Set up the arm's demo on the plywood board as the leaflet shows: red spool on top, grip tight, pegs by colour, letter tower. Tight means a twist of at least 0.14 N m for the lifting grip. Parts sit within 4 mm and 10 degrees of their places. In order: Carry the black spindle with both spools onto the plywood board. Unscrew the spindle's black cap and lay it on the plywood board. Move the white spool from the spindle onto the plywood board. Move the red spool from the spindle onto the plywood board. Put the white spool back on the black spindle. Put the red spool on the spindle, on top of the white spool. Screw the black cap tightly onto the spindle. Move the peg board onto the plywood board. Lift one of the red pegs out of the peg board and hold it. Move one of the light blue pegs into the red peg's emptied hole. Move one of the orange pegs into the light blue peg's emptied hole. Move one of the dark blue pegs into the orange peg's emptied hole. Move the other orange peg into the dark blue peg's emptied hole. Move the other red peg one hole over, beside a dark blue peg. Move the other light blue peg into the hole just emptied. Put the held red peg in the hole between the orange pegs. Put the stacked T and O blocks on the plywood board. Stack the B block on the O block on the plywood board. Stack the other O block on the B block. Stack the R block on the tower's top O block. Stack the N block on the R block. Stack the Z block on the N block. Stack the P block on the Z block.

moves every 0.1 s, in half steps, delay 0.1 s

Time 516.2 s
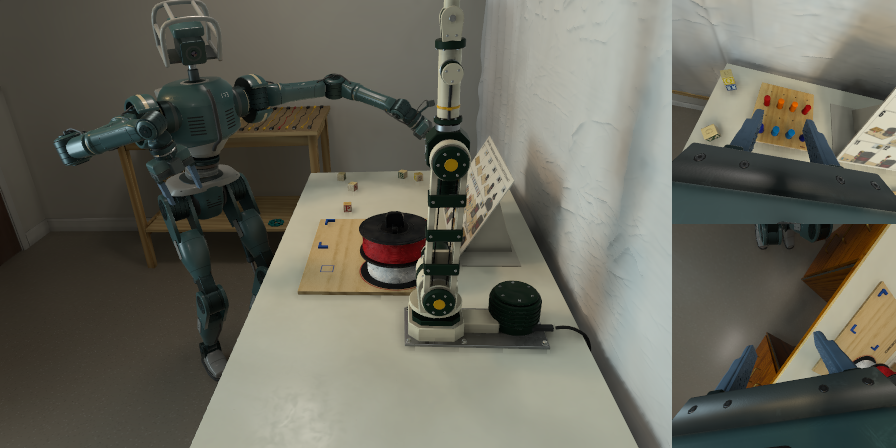C526 R381635582519597517573474564080e304601599 L591655722576564490487500401056e488602767

hold
hold
hold
hold
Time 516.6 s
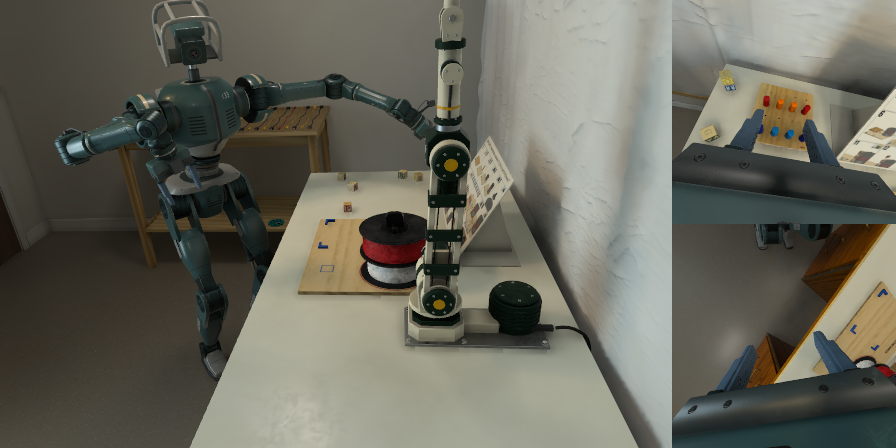C526 R382635582519597517573474564080e304601599 L591655722576564490487500401056e488602767

hold
R500506500 L500506500
R500518500e500518500 L500518500e500518500
R500534500e500534500 L500534500e500534500
R500546500e498544500 L500546500e500542500
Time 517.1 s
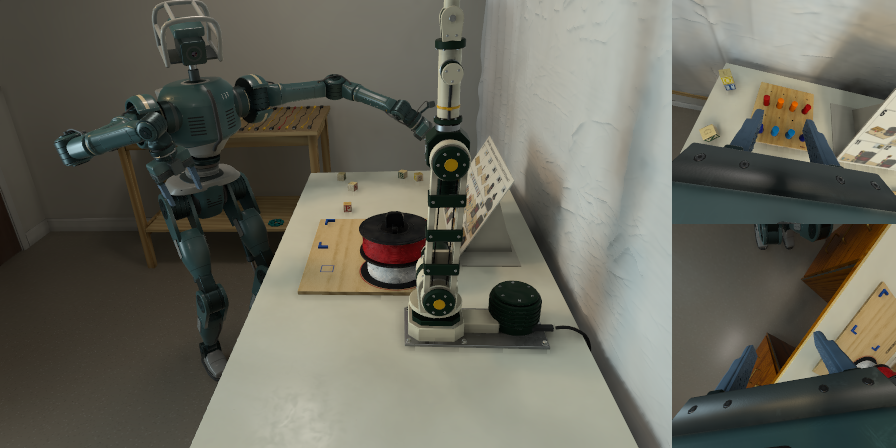C526 R382639582519597517573474564080e304605599 L591660722576565490487500401056e488606767

R500548500e498542500 L500548500e500542498
R500546500e500542500 L500544500e500544498
R500542500e500544500 L500542498e500544500
R500544500e500544500 L500544500e500544500
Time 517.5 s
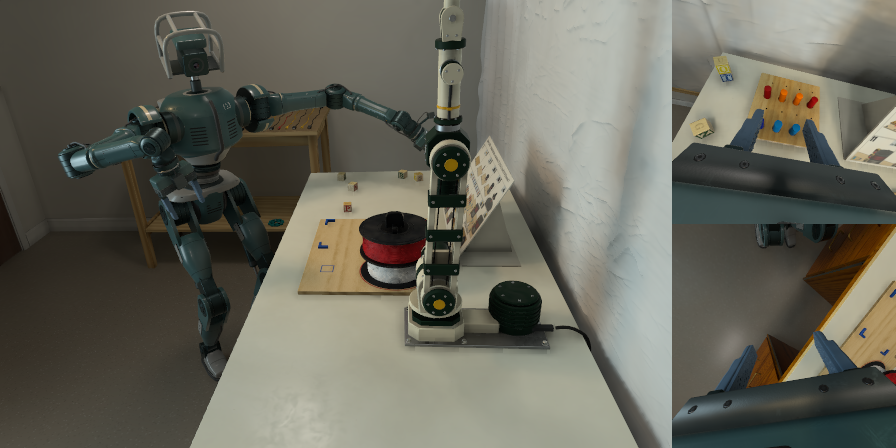C526 R382650582519597517573474564080e304615599 L591670722576564490487500401056e488615767

R500544500e500544500 L500544500e500544500
R500534500e502540500 L500534500e500540502
R500518500e502528500 L500518500e498530502
hold
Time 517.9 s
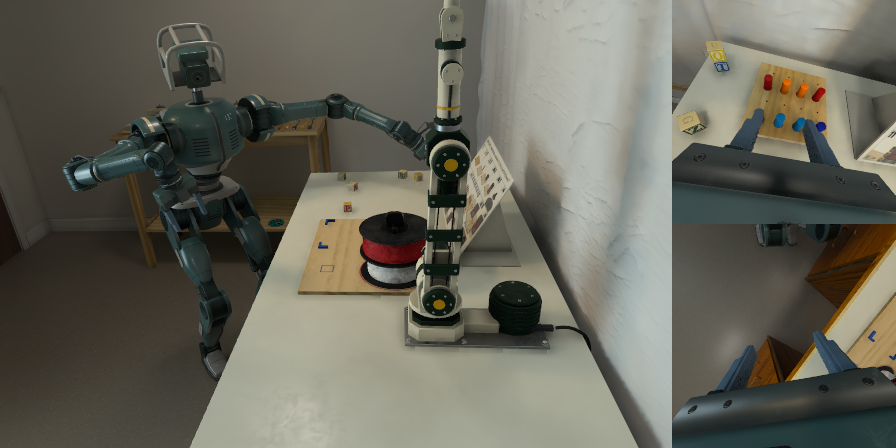C526 R382657582519597517573474563080e304623599 L591677722576564490487500401056e488624767

L500500500
hold
hold
hold
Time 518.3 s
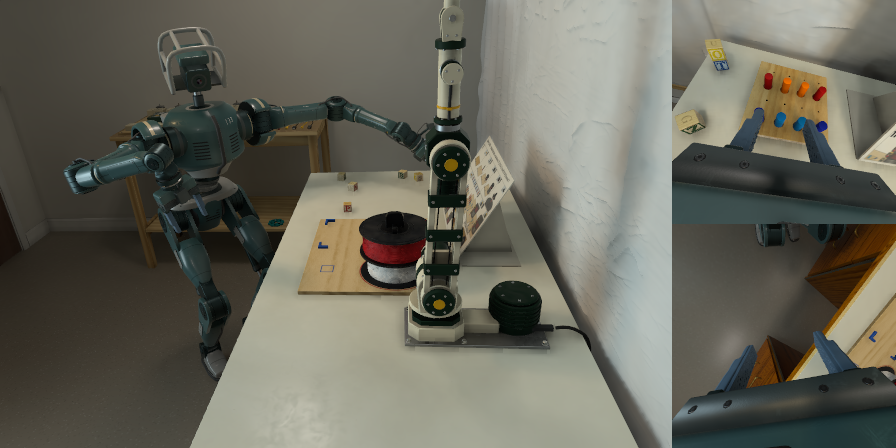C526 R382657582519597517573474564080e304623599 L591677722576564490487500401056e488624767

L500502500500500500476
L500504502
hold
hold
